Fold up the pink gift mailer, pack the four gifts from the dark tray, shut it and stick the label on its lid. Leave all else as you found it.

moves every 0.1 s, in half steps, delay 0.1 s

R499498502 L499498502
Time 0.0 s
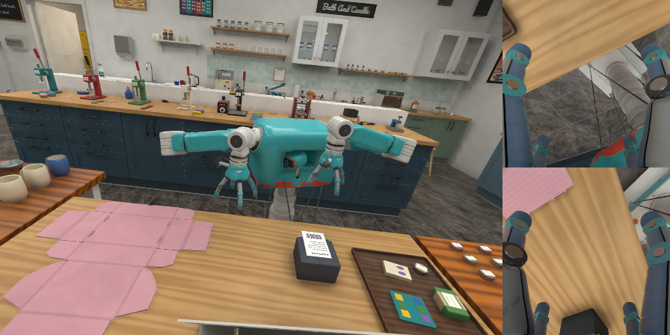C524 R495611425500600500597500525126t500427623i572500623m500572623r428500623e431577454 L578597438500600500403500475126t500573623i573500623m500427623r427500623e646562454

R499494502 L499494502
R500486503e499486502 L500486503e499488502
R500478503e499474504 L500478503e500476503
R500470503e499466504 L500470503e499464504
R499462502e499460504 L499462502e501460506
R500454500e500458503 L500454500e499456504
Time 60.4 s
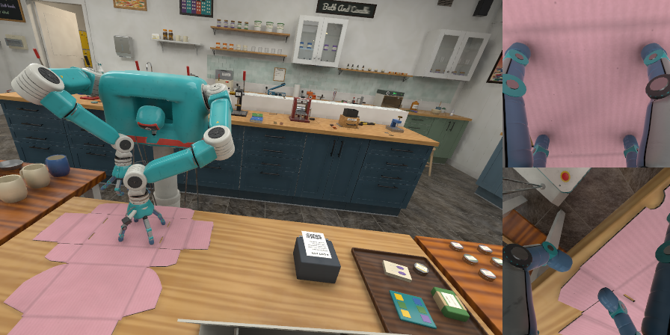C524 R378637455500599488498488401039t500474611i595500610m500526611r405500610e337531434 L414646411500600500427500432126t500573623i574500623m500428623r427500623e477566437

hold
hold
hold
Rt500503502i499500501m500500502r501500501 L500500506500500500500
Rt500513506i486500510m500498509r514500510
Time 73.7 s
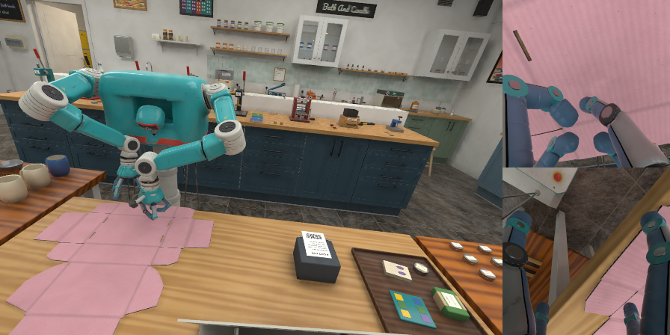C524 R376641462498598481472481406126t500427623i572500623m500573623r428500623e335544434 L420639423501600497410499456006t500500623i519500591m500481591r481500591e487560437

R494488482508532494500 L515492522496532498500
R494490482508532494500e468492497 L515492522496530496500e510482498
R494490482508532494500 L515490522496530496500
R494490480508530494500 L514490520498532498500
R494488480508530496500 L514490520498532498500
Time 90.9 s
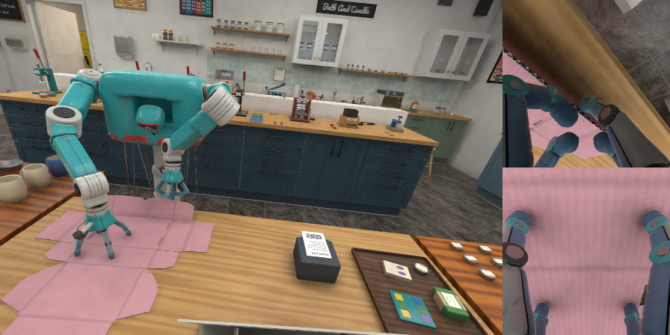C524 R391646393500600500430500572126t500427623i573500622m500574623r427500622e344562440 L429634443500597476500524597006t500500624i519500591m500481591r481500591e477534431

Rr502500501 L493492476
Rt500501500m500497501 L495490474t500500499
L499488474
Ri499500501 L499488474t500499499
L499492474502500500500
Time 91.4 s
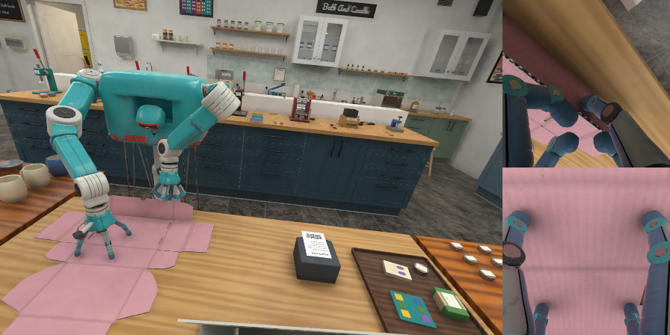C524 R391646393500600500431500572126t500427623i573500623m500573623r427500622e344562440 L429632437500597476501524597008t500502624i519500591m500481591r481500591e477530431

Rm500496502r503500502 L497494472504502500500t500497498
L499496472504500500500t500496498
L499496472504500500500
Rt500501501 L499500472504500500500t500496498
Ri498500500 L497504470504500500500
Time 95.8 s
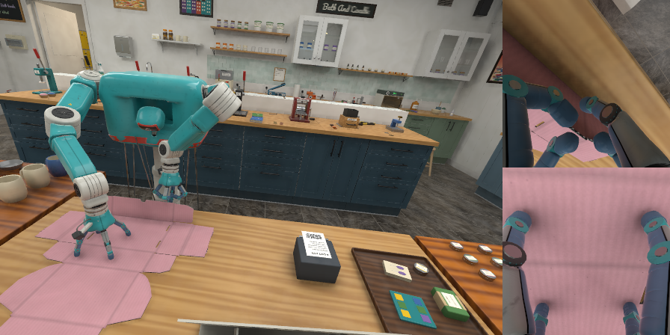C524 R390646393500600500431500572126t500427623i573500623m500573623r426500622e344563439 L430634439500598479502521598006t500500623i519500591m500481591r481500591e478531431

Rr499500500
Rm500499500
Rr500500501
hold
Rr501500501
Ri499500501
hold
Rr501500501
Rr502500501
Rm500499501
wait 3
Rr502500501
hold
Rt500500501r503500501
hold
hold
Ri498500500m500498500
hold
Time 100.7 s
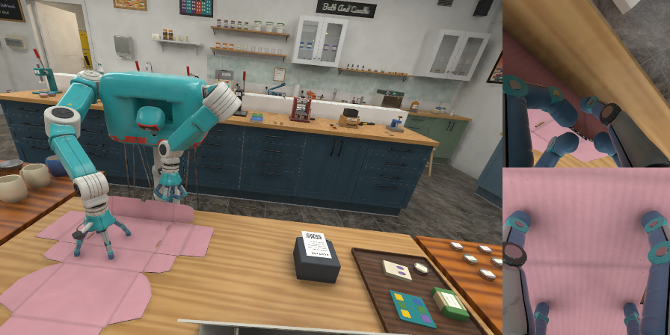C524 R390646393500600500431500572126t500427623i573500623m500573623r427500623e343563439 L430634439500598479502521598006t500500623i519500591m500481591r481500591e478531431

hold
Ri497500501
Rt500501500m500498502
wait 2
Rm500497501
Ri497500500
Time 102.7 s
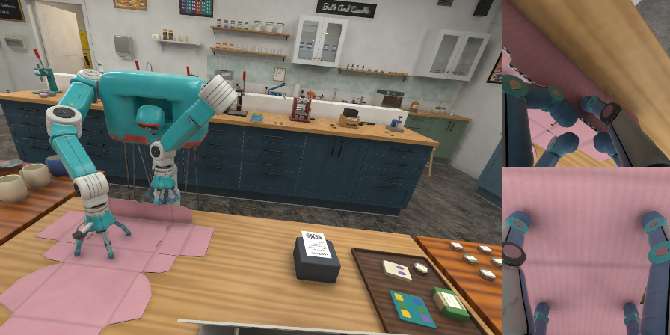C524 R390646393500600500431500572126t500427623i573500623m500573623r427500623e344562440 L426632429499599483505517598007t500501624i519500591m500481591r481500591e474526431

L499498472
Rm500497502
Rm500498502 L500498496t500496498
Rr503500501
hold
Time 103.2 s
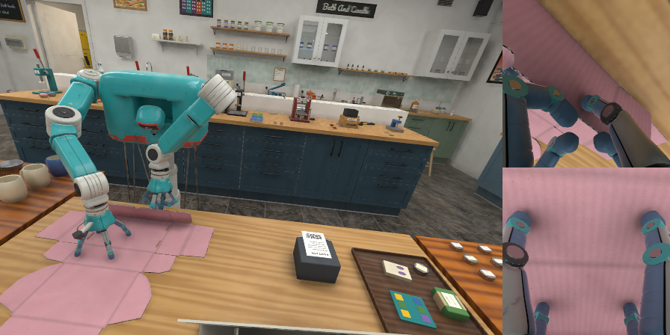C524 R391646393500600500431500572126t500427623i573500624m500573623r428500623e344562440 L425632425499598483505517598008t500502624i519500591m500481591r481500591e474526431

Ri498500500 Lt500496498
Rt500501500 Lt500496498
L500500494
L500504484t500496498
L498508480
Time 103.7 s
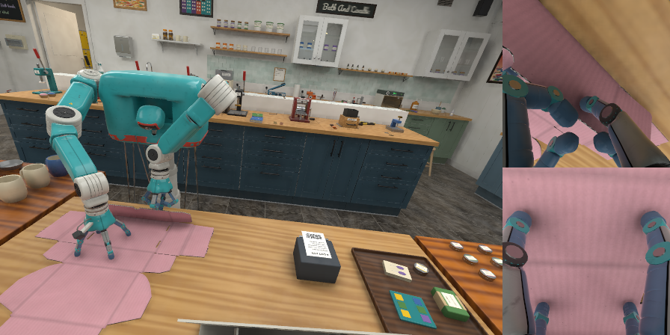C524 R391646393500600500431500572126t500427623i573500623m500572623r428500623e344562440 L425633424499598483505517598007t500500624i519500591m500481591r481500591e474526431

L497508478t500496498
Rm500498500 L500504484
L500500492
Rr502500501
Lt500497498
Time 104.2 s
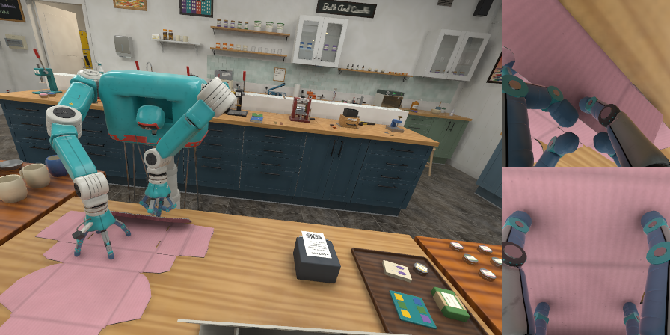C524 R391646393500600500431500572126t500427623i573500623m500572623r427500623e344562440 L425635420499599483505517598006t500499623i519500591m500481591r481500591e474528431

hold
L500500496
L500506490
L500510486
L500510486t500498498
Rm500499501 L500508488
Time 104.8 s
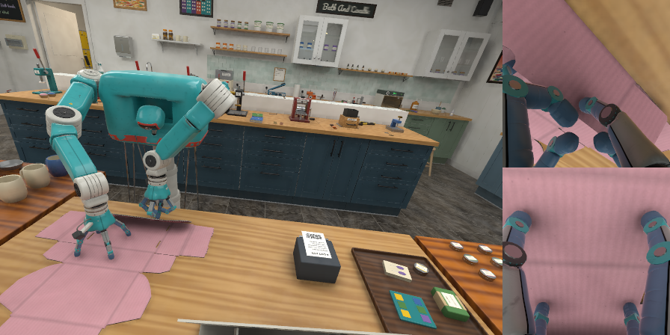C524 R390646393500600500431500572126t500427623i573500623m500572623r427500623e344562440 L425636418499599483505517598005t500499623i519500591m500481591r481500591e473529431

hold
L500502494
Rm500499501 Lt500498499
hold
hold
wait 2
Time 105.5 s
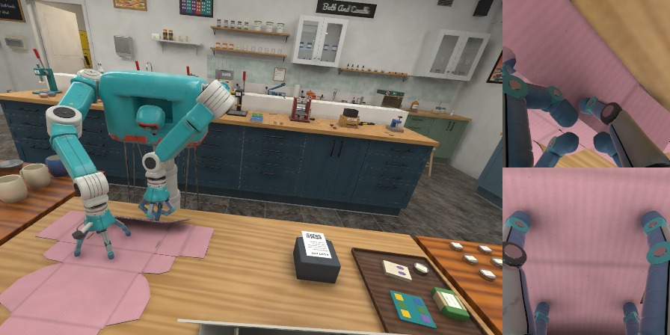C524 R390646393500600500431500572126t500428623i573500623m500573624r428500623e344562440 L425637417499599483505517598005t500499622i519500591m500481591r481500591e473530431

Rt500502501r501500500
Lt500498500
Ri499500501
Rm500499500 Lt500499500
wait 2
Lt500500501
hold
Rt500501500
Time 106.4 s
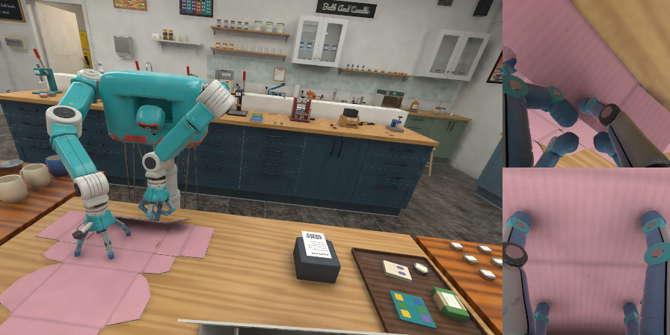C524 R391646393500600500431500572126t500428623i573500623m500573623r428500623e344562440 L425637417499599483505517598005t500499623i519500591m500481591r481500591e473530431

Rr500500501
Ri498500500
Lt500501500
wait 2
Rt500502501r501500500 Lt500501500
Lt500501500
Ri499500501
Lt500501500
Rt500502501
Rr500500499 Lt500501501
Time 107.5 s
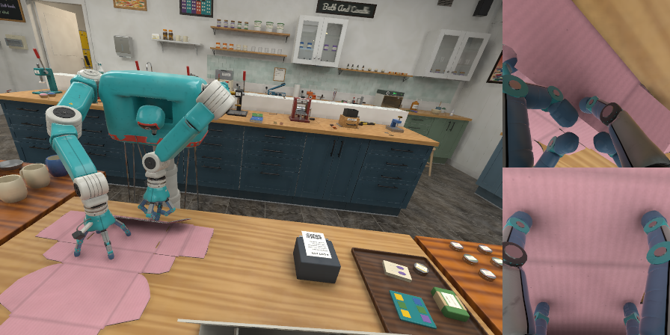C524 R390646393500600500431500572126t500428623i573500623m500573623r428500623e344562440 L425637417499598483505517598006t500500623i519500591m500481591r481500591e473530431

Lt500500501
hold
Lt500501501
Rr500500501
hold
hold
hold
Rt500501500m500498501
Rr501500500
Lt500502501
hold
Ri498500500
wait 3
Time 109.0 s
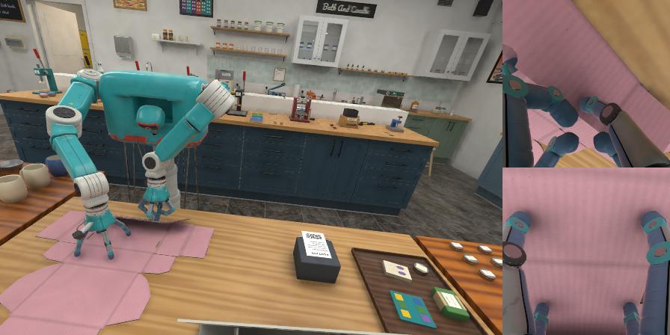C524 R390646393500600500431500572126t500428623i572500623m500573623r427500623e344562440 L425637417499598483505517598006t500500623i519500591m500481591r481500591e473530431

Rt500502501r501500501
hold
Ri499500501
hold
Rt500502501
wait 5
Rr501500500
Rt500501500 Lt500501502
hold
hold
Ri498500501 Lt500503501
Lt500503501
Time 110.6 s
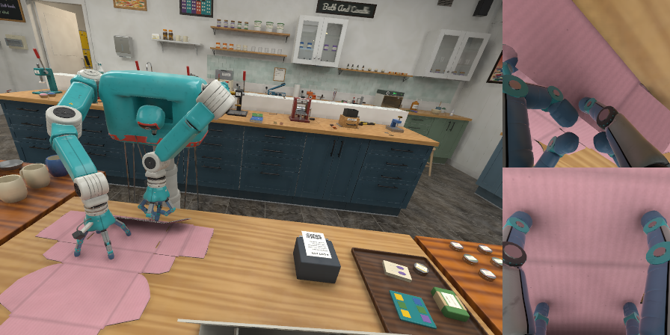C524 R390646393500600500431500572126t500428623i573500623m500573623r427500623e344562440 L425637417499598483505517598006t500500623i519500591m500481591r481500591e473530431

hold
hold
Lt500502501
Rt500502501
hold
hold
hold
Lt500502500
hold
hold
Lt500502501
hold
Lt500501501
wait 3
Ri498500500
Rr502500501
Lt500501502
hold
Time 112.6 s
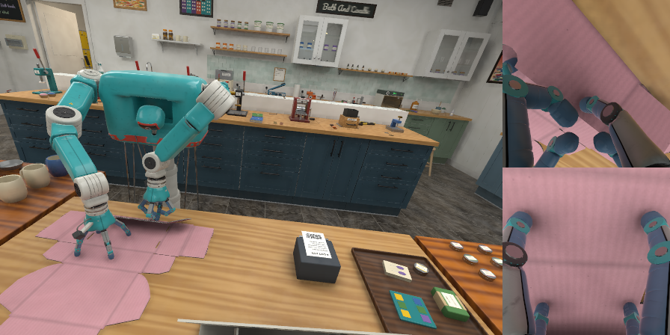C524 R390646393500600500431500572126t500428623i572500623m500573623r427500623e344562440 L425637417499598483505517598006t500500623i519500591m500481591r481500591e473530431

Ri499500501
hold
Lt500503501
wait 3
Rr501500501
hold
hold
Rt500501501 Lt500502501
Rt500501500
hold
Rt500501500m500498500
hold
Rr502500500
hold
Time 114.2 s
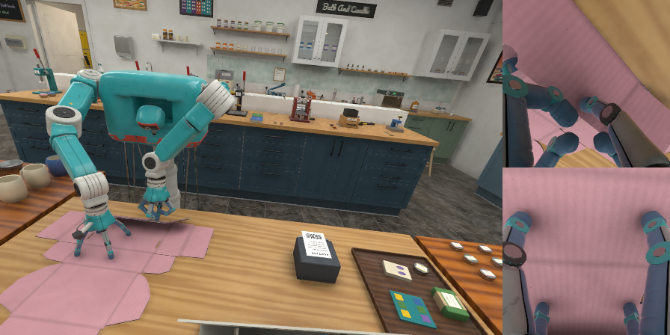C524 R390646393500600500431500572126t500428623i573500623m500573623r427500623e344562440 L425637417499598483505517598006t500500623i519500591m500481591r481500591e473530431

Rm500498501
L502496508
L506488520
L509484528t500502501
Rt500502501 L509480532
Rm500498502 L507482532
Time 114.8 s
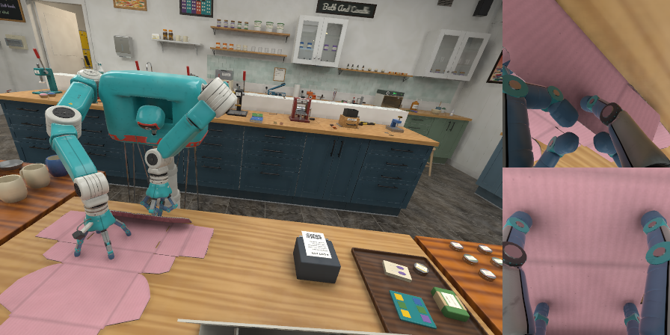C524 R391646393500600500431500572126t500428623i573500623m500573623r427500623e344562440 L426634422499598483505517598008t500502624i519500591m500481591r481500591e475527431

L503486532
L501490534t500499500
L501490534t500498499
Rm500497501 L503494536
L503498538
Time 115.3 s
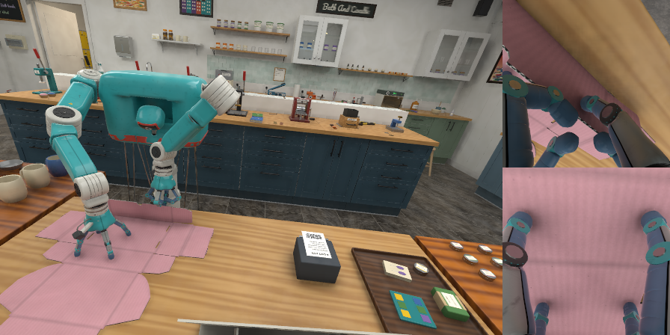C524 R391646393500600500431500572126t500428624i573500623m500573624r427500623e344562440 L427632431499598482505518598007t500501624i519500591m500481591r481500591e476526432

L503502538e496506498
L501502538
Rm500497500 L501502528
Rt500501500
L500496502
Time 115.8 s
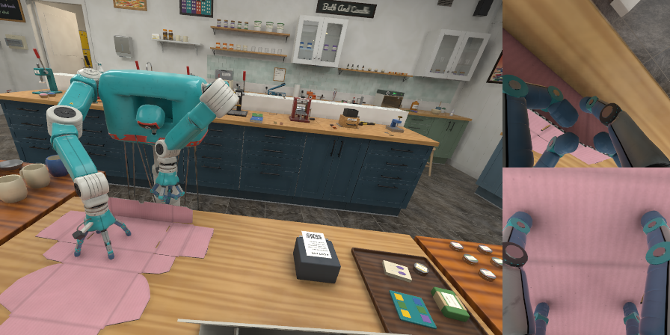C524 R391646393500600500431500572126t500428623i573500623m500573623r427500623e345562440 L427633439499598483505518598006t500500623i519500591m500481591r481500591e476528431

Rr501500501
hold
hold
Rm500498502r502500501
Rt500502501
Rm500497502
hold
Rt500502501
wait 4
Rm500497501
R500502504 L504496502500496502500
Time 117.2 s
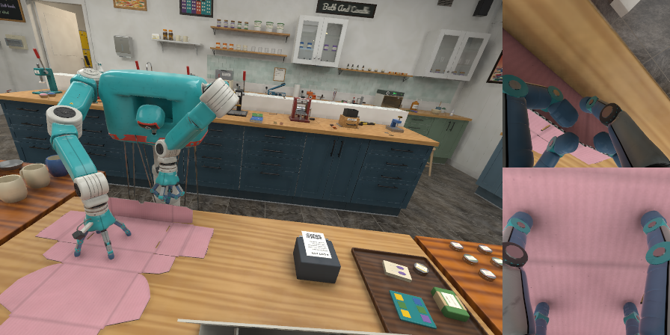C524 R391646393500600500431500572126t500428624i573500623m500573623r427500623e345562440 L427632439499598483505517598006t500500623i519500591m500481591r481500591e476528431

R500494506 L512490508500484504500
R502484510 L520484511498474506500
R502474512 L526482513496468506500
R502470510t500498500i501500500m500501500r499500500 L528482513496468506500
R502472508t500498499m500502499r499500499 L528482511496468506500
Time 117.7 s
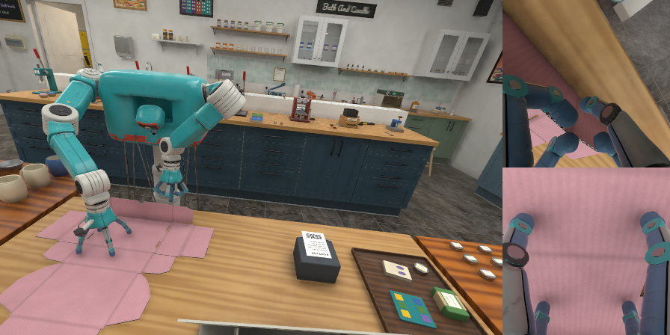C524 R391643394500600500431500572126t500430624i572500624m500570624r429500624e341559438 L432630441499598481485519597006t500500623i519500591m500481591r481500591e485529433

R502472510500502500500t500500499i498500500m500499500r501500500 L528482511498468506500
R504474512500508500500t500505501i491500502m500492502r509500502 L526482513498468506500
R504478514500514500500t500502500i497500500m500498500r502500500 L526482513496468506500e532498511
R504480516500516500500t500508502i488500503m500488503r512500503 L526482513496468506500
R504480516500516500500t500501499i501500498m500501498r499500498 L526482513498468506500
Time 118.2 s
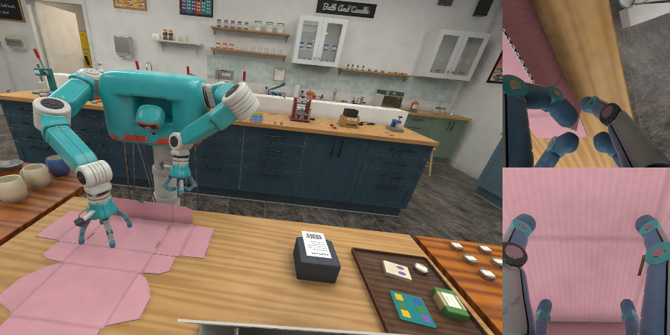C524 R392637397500600500436500577122t500432624i567500624m500567625r433500625e338554436 L440626443499597478455519587006t500500623i519500591m500481591r481500591e495529436

R502480516500516500500t500505501i492500502m500492502r508500502 L528482513498470506500
R502480516500516500500t500496499i506500498m500506498r494500498 L528484509498470506500
R502480516500516500500t500502500i497500500m500498500r503500500 L524486503498472510500
R504480514500516500500t500511501i485500501m500486501r515500501 L522488497498474512500
R504478514500516500500t500502498i500500498m500500498r500500498 L522488495500476512500
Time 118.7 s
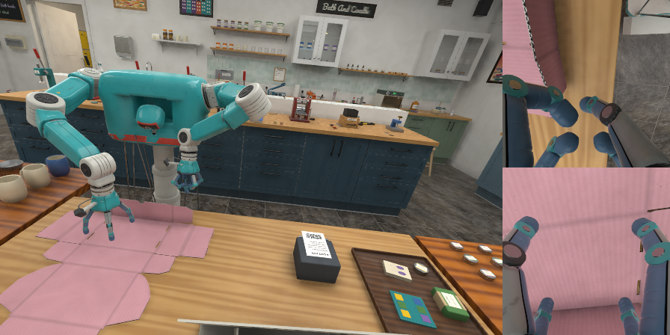C524 R393633401500600500448500586115t500435625i563500625m500563625r437500625e335550435 L447622445498597476431516571006t500500623i519500591m500481591r481500591e507530442

R504478516502516500500t500506500i494500501m500494501r506500501 L522488493500476512500
R502478516500516500500t500496499i507500498m500507498r493500498 L524486493500474512500
R504480516500516500500t500502500i497500500m500498500r503500500 L524486495500474512500
R504480516500516500500t500498499i505500498m500506498r495500498 L524488493500476512500
R504480516500516500500t500501499i503500499m500502499r497500499 L522488493500476512500
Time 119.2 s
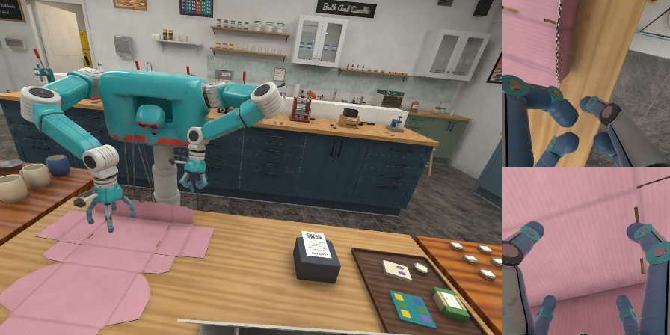C524 R394628405500600500462500592106t500440624i558500625m500559625r442500625e333546434 L453620443493597475415507553006t500500623i519500591m500481591r481500591e518528451

R504478514500516500500t500506500i496500500m500496500r504500500 L524488493500476512500e533488535
R504480514500516500500t500503499i498500499m500498499r503500499 L524488495500476512500e531486535
R508486516500518500500m500498499r502500499 L524486495500474512500e529488535
R512492516500520500500t500504500i494500500m500495500r505500500 L522486495500474512500e527486533
R514498518500520500500t500498501i499500500m500501500r500500499 L522488495500476512500e525486533
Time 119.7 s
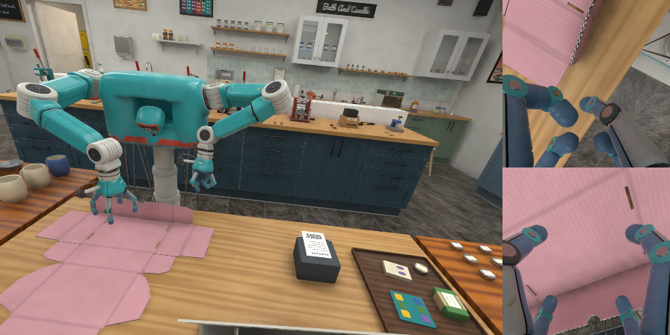C524 R396624408500600500478500597102t500443623i557500623m500558623r443500623e333544434 L459617441488596473405496531006t500500623i519500591m500481591r481500591e526525461

R512496518500522500500t500501500i495500500m500496500r505500500 L524488493500476512500e525488535
R514494518500522498500t500509500i485500500m500485500r515500500 L524486493500474512500e525490537
R514496518500520500500t500504499i498500499m500497499r502500500 L524488493500474512500e523492535
R514496516500520500500t500506500i492500500m500493500r508500500 L524488495500476514500
R514494514500522500500t500499500i505500500m500503500r496500500 L524486495500476512500
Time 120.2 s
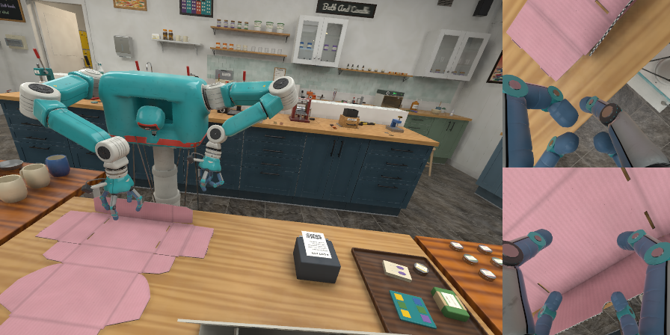C524 R399624413500600500497500600086t500449623i548500623m500549623r452500623e336544434 L465614439483594470401485508006t500500623i519500591m500481591r481500591e533523471

R514496518500522500500i503500500m500502500 L524486495500474512500
R514494518500522500500t500501500i503500500m500501500r497500500 L524486495500474512500
R514496516500520500500t500501500 L524488495500476512500
R514496516500520500500i499500500r501500500 L524488493500476512500
R514496516500522500500t500507499i490500499m500490499r510500499 L522486493500476512500
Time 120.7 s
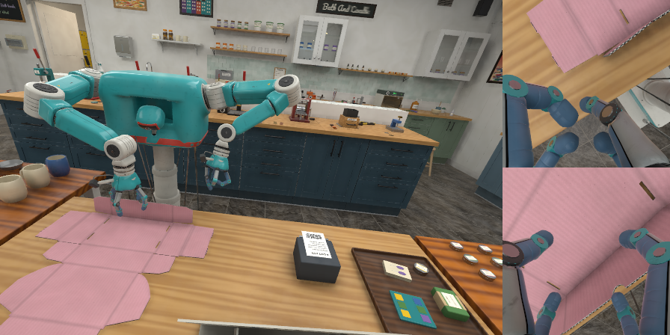C524 R403624417500600500518500598086t500450623i550500623m500550624r450500623e338544434 L471612437480592466405473485006t500500623i519500591m500481591r481500591e537521481

R512494516500522500500t500503500i496500500m500496500r504500500 L522488493502476514500
R514494518500520500500t500508499i489500499m500489499r511500499 L520496490506480520500
R516496518500520500500t500501500i500500501m500499500r499500500 L520502486511486526500
R514498516500522500500i501500500m500501500r499500500 L520504482513488528500
R514496514500522500500t500500501i502500500m500502500r498500500 L519504480511488528500
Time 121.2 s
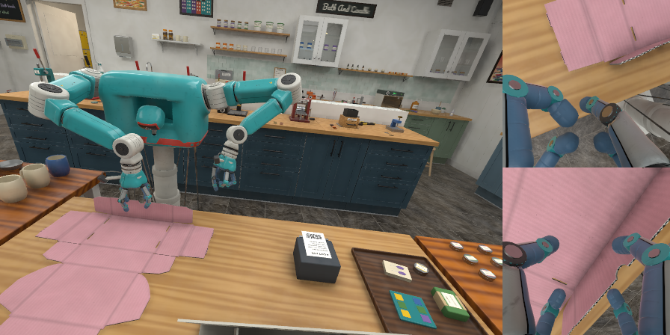C524 R407624421500600500537500593072t500457623i542500623m500542623r458500623e341544435 L477611434469589468416459466006t500500623i519500591m500481591r481500591e539520488

R512496514500520500500 L517504480511488528500
R512496514500520500500t500501500m500499500 L520504482511488528500
R514496516500520500500t500506499i491500499m500491499r509500499 L520504482511488526500
R514494516500520500500t500503500i496500500m500496500r504500500 L520504482511488526500
R514494516500520500500t500506499i491500499m500491499r509500499 L518504482511488528500
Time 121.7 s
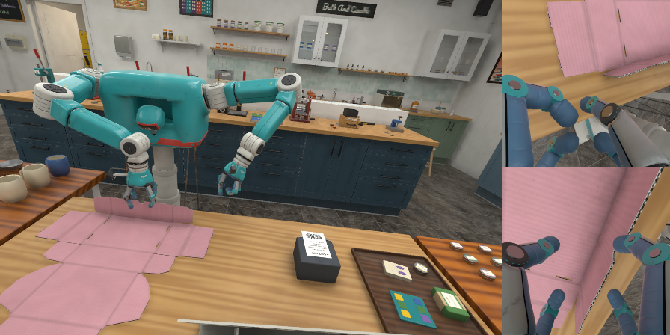C524 R411623425500600500555500584067t500460623i540500623m500540623r460500623e345544436 L482613428451582472433444452006t500500623i519500591m500481591r481500591e540522488

R514496516500522500500t500502501i499500501m500500501r501500501 L518504482511488530500
R514496516500522500500t500504500i494500500m500494500r506500500 L515502480511488530500
R514496516500520500500t500499500i500500501m500500501r500500501 L517502480511488528500
R514498518500520498500t500501500 L517504480511488528500
R512498516500520500500i502500500 L518504482511488530500
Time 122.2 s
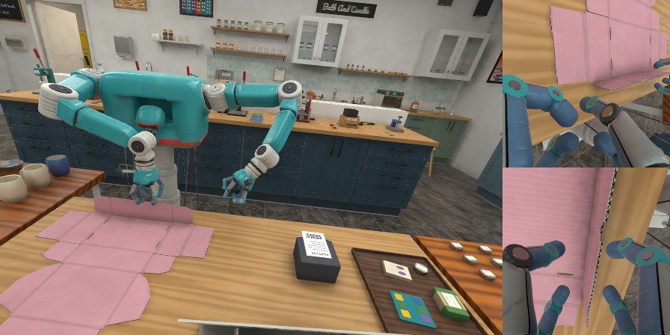C524 R415623428500600500570500571059t500463623i535500623m500535623r465500623e348544436 L487615423434570473455434439006t500500623i519500591m500481591r481500591e541530487

R508496510500512500500m500501500r499500500 L520504482511488530500
L520504482513488528500
L517504480511488528500
L517504480511486528500
L520506482511486528500
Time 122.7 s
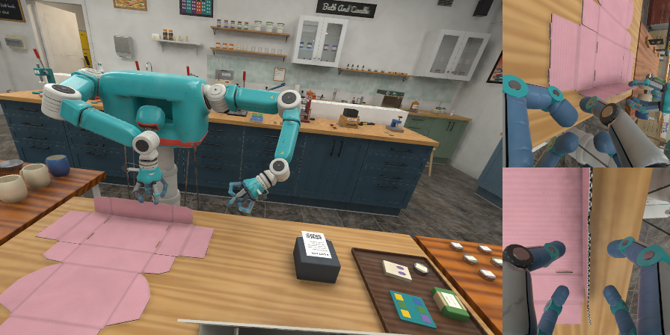C524 R416623430501600500575500566059t500464623i536500623m500536623r464500623e349544437 L491616417420553471481433428006t500500623i519500591m500481591r481500591e540539484

L520504484511488526500
L512502490506494516500
L504498498502498506500
hold
L498496502
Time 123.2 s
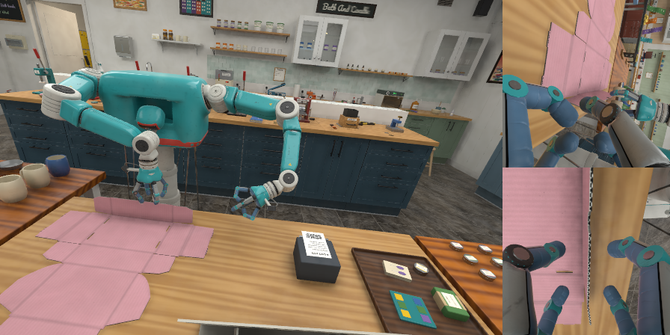C524 R416623430501600500575500566059t500464623i536500623m500536623r464500623e349544437 L494617414415542469497436423006t500500623i519500591m500481591r481500591e539544482

hold
hold
hold
L498496502
hold
hold
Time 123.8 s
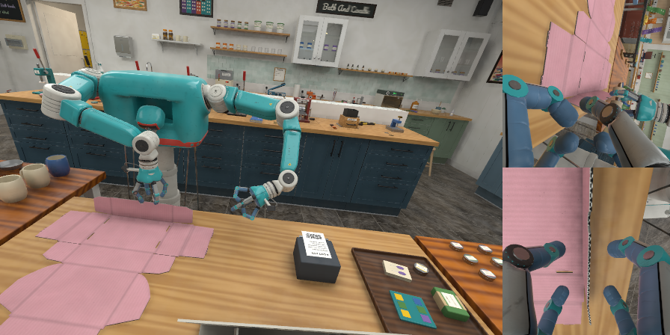C524 R416623430501600500575500566059t500464623i536500623m500536623r464500623e349544437 L494617414415542469496436423006t500500623i519500591m500481591r481500591e539544482

hold
Lt500498499i499500503m500501503r501500503
Lt500496499i496500515m500504516r504500515
Lt500483492i495500530m500505531r505500531
Lt500480489i500500533m500498534r498500534
Lt500482489i501500523m500498523r500500523
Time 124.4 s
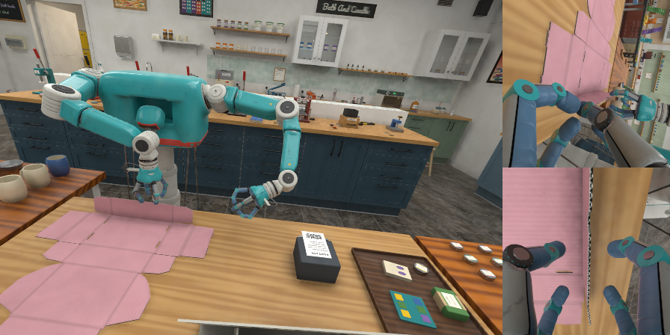C524 R416623430501600500575500566059t500464623i536500623m500536623r464500623e349544437 L494617414415542469496436423000t500490620i518500621m500480622r481500622e539544482

Lt500486490i499500509m500502509r501500509
Lt500494496
Lt500495496i497500500m500506499
Lt500497497i499500500m500507499
R500506502 Lt500496497
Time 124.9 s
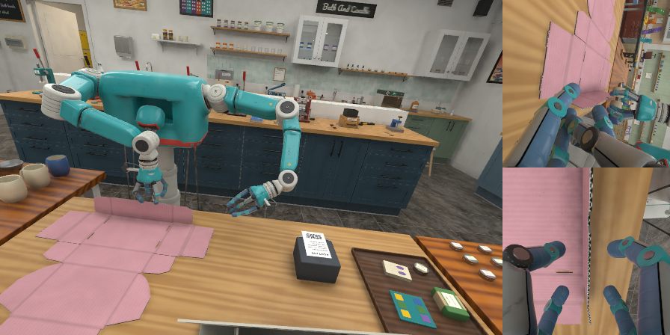C524 R416623430501600500575500566059t500464623i536500623m500536623r464500623e349544437 L494617414415542469496436423000t500480614i518500630m500475632r482500631e539544482

R500520502
R498530502 Lt500497497m500505499
R498534502 Lt500495496
R500534502 Lt500496497
R500532502 Lm500504499
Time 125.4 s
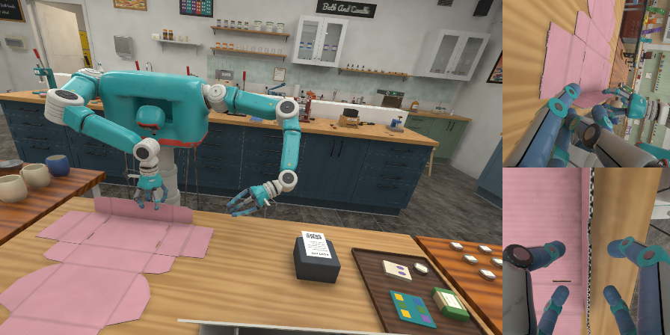C524 R416632430500600500575500566059t500464623i536500623m500536623r464500623e350549438 L494617414415542469496436423000t500481614i517500630m500475632r482500631e539544482

R500522504 Lt500495495
R500510504
Lt500496496
Lt500495496
Rt500505500i492500500m500494500r505500500
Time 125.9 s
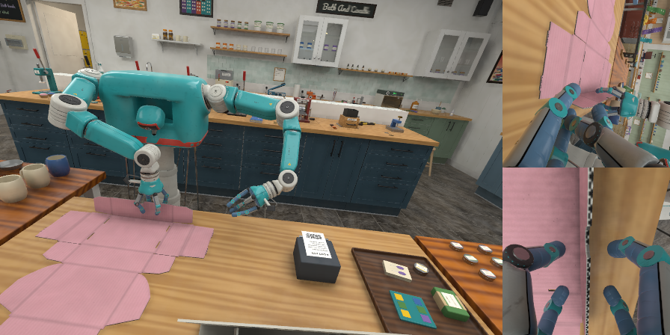C524 R416635430500600500575500566059t500464623i536500623m500536623r464500623e351552439 L494617414415542469496436423000t500480613i517500630m500475632r482500631e539544482

Ri490500500
Rt500505500i495500500r505500500
Rt500505500i495500500m500494500r505500500
Rt500505500r505500500
Rt500503499i494500498m500494498r506500498
